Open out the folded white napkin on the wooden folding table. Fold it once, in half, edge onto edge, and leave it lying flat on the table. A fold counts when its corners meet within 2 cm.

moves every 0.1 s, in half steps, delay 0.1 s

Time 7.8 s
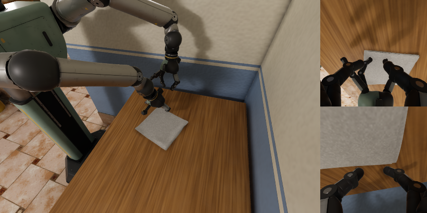C546 R494650394528590534423500564034t500473645i523603629m500525646r477603629e423545328 L503626411488598484579500439034t500527645i523397629m500475646r477397629e445520413

hold
hold
R498502498
R498506498498500500500
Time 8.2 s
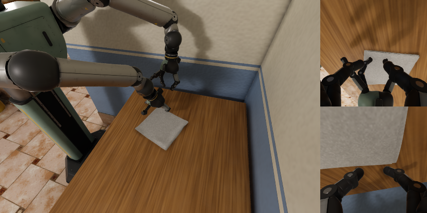C546 R494650394528590534423500564034t500473645i523603629m500525646r477603629e423545328 L503626411488598484579500439034t500527645i523397629m500475646r477397629e445520413

R498506498
R498504500
R498506500
R496506499
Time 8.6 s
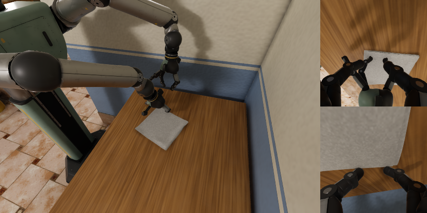C546 R494652394528590533423500564034t500473645i523603629m500525646r477603629e423545329 L503626411488598484579500439034t500527645i523397629m500475646r477397629e445520413

R496506499
R498504498
R498504500
R498504500
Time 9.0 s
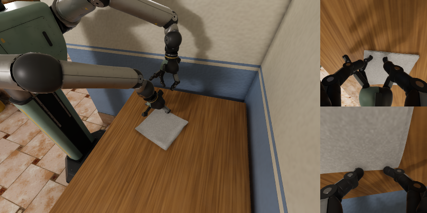C546 R494653394528590533423500564034t500473645i523603629m500525646r477603629e423547329 L503626411488598484579500439034t500527645i523397629m500475646r477397629e445520413

R498506500
R498506498
R498504498
R498498498
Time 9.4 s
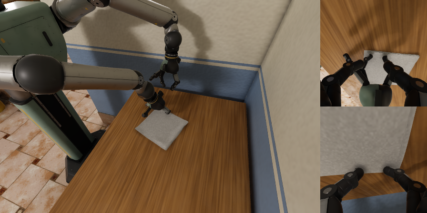C546 R494655394528590533423500564034t500473645i523603629m500525646r477603629e423548329 L503626411488598484579500439034t500527645i523397629m500475646r477397629e445520413

hold
hold
Rm500500501
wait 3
Rt500503500m500496500
R498498500t500504500m500494500
Rt500504500
Rt500504500m500494500
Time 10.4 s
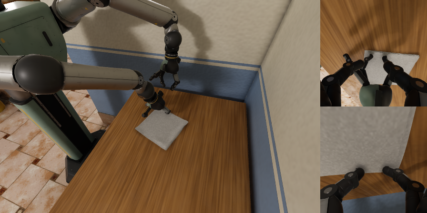C546 R494654394528590533423500564030t500475645i523603629m500522647r477603629e423548329 L503626411488598484579500439034t500527645i523397629m500475646r477397629e445520413

R498498498t500504500m500494499
Rt500504501m500494500
Rt500504500m500495500
Rt500505500m500495500
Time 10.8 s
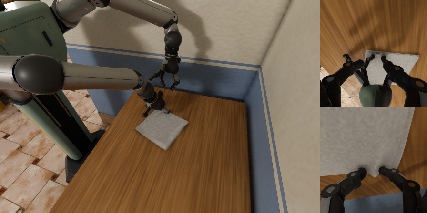C546 R494654394528590533423500564019t500479645i523603629m500516646r477603629e423548329 L503626411488598484579500439034t500527645i523397629m500475646r477397629e445520413

Rt500505500m500495500
Rt500505500m500495500
Rt500505500m500495500
Rt500505500m500494500
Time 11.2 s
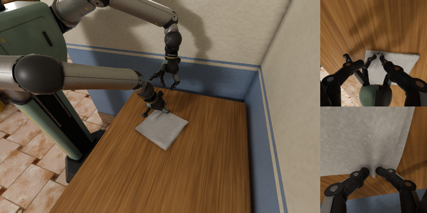C546 R494654394528590533423500564009t500484645i523603629m500511647r477603629e423548329 L503626411488598484579500439034t500527645i523397629m500475646r477397629e445520413

Rt500505500m500494500
Rt500505500m500494500
Rt500505500m500494500
Rt500506499
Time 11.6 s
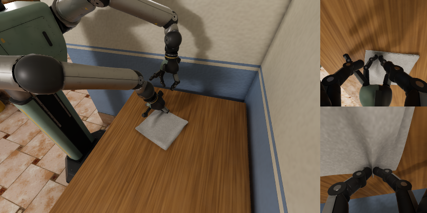C546 R494654394528590533423500564000t500488645i523603629m500506647r477603629e423548329 L503626411488598484579500439034t500527645i523397629m500475646r477397629e445520413

Rt500504499m500495498
Rt500510496i500497503m500487494r500497503
Rt500515493i500494505m500480489r500494505
Rt500517492m500476487
Ri500494505r500494505
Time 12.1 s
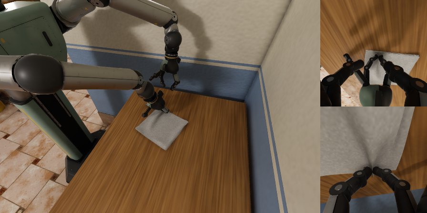C546 R494654394528590533423500564000t500488646i523601631m500505648r477601631e423548329 L503626411488598484579500439034t500527645i523397629m500475646r477397629e445520413

Ri500494505r500494505
Ri500493505r500493505
Ri500493505r500493505
Ri500495504r500495504
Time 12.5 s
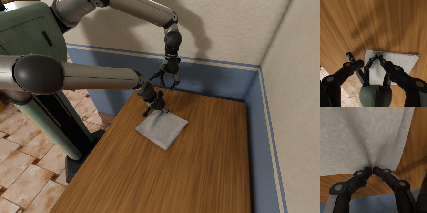C546 R494654394528590533423500564000t500489646i523593637m500505648r477593637e423548329 L503626411488598484579500439034t500527645i523397629m500475646r477397629e445520413

Ri500494504r500494504
Ri500497502r500497502
Ri500499500r500500499
Ri500502499
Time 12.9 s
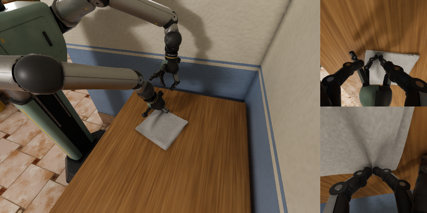C546 R494654394528590533423500564000t500489646i523587641m500505648r477585643e423548329 L503626411488598484579500439034t500527645i523397629m500475646r477397629e445520413

R498494498r500504497
R497484495
R496472491
R494466489t500515493m500479489
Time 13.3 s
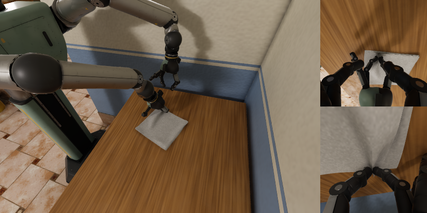C546 R494652393528590533423500564000t500489646i523588641m500505648r477584643e423547328 L503626411488598484579500439034t500527645i523397629m500475646r477397629e445520413

R494472491
Rm500478489
R498496500m500478488
hold
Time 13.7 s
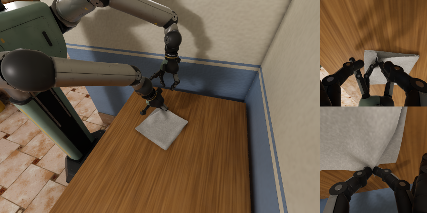C546 R493648392528590533423500564000t500489646i523588641m500505648r477584643e422543326 L503626411488598484579500439034t500527645i523397629m500475646r477397629e445520413

Rt500516493m500477488
hold
R497494495t500516492m500476487
R494484483500506502500
R490470469499514506500 L496500499
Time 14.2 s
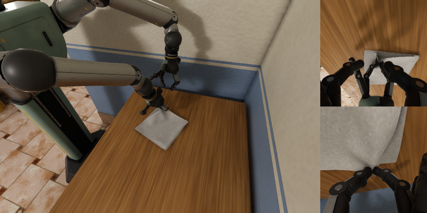C546 R493648392528590533423500564000t500489646i523588641m500505648r477584643e422543326 L503626411488598484579500439034t500527645i523397629m500475646r477397629e445520413

R487460456498520511500 L495502497496500503500
R485454444499524515500 L495506495495500503500
R484454440497528515500 L493512493493502506500
R481460437497530517500e485466477 L489516488491502506500
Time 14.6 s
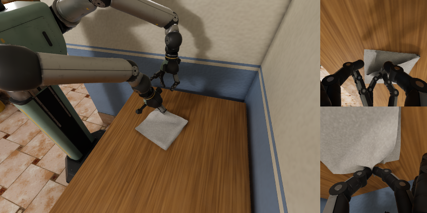C546 R491640382525592528433496574000t500489646i523588641m500505648r477584643e420537319 L503627410486597482579500439034t500527645i523397629m500475646r477397629e446520414

R483470436497530517500 L489520486489502508500
R481478438497530517500 L486526480488502511500
R484482442497530517500 L480538473484502513500
R487486446497526515500 L475548468482504514500
